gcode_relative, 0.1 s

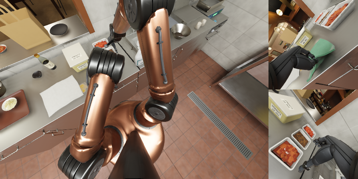R 559 -203 225, 0 0 -100, 100 0 0, 81, tips 13 -10 103, 18 89 104, 3 90 105, -11 90 102. L 409 18 54, 17 1 -98, -98 -9 -17, 0, tips 16 -41 101, 15 -50 104, 4 -35 104, -11 -39 102. Camera 27 -31 737, 30 -20 -93, -56 -83 0

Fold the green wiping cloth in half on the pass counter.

T2 G91 G1 X0.4 Y0.0 Z0.6 A0.0 B0.3 C0.0 S0.0
